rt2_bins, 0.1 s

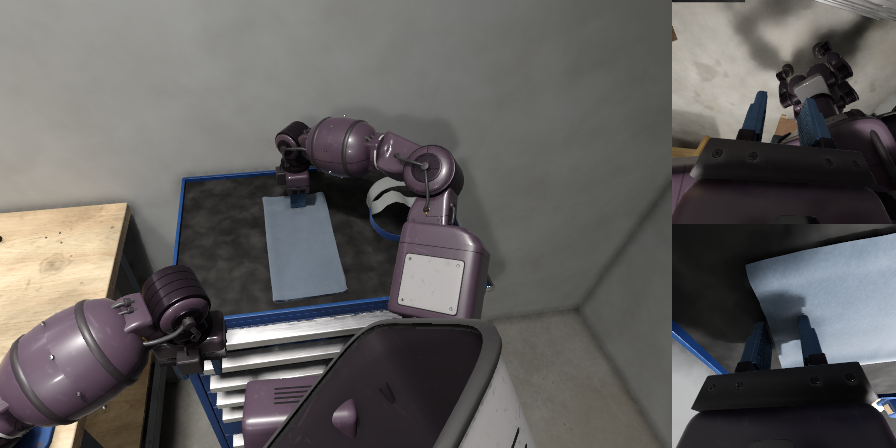R 718 -515 17, -1 2 -100, -73 68 2, 35. L 509 -28 137, 0 0 -100, -70 -72 0, 40. Camera 155 132 805, 39 -57 -72, -81 -58 3

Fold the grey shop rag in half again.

0 127 129 128 128 128 128 222 128 128 128 128 128 128 146
